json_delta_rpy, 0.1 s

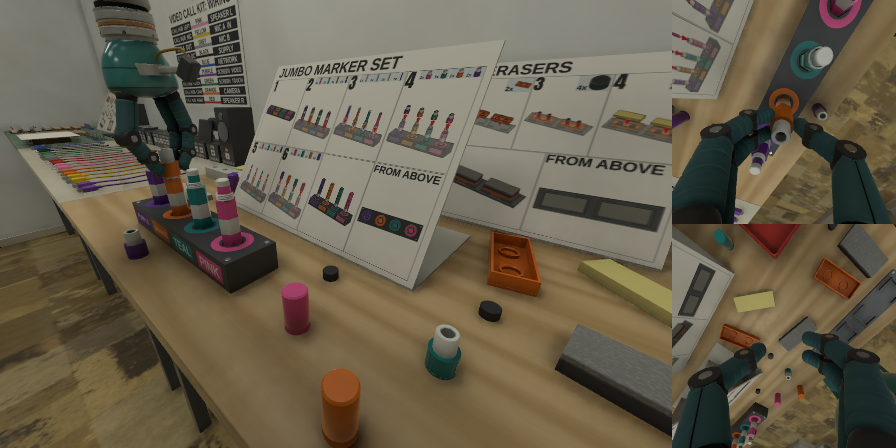R 504 -74 242, 0 0 -100, -76 -65 0, 39, tips 0 -29 145, 12 28 146, -12 28 146. L 324 507 121, 3 1 -100, -91 -42 -3, 19, tips 0 18 146, 12 -18 147, -12 -18 147. Base. Head 40 25. Camera 174 59 205, 70 58 -42, 64 -77 0

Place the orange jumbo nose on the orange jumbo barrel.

{"left": {"position": {"x": 0.1, "y": -1.2, "z": -0.4}, "rotation": {"roll": -0.2, "pitch": 0.3, "yaw": 12.1}, "grip": 0.21, "thumb": {"thumb_x": 0.0, "thumb_y": 3.2, "thumb_z": 0.1}, "index": {"index_x": 0.0, "index_y": -2.7, "index_z": 0.1}, "middle": {"middle_x": 0.0, "middle_y": -2.7, "middle_z": 0.1}}}
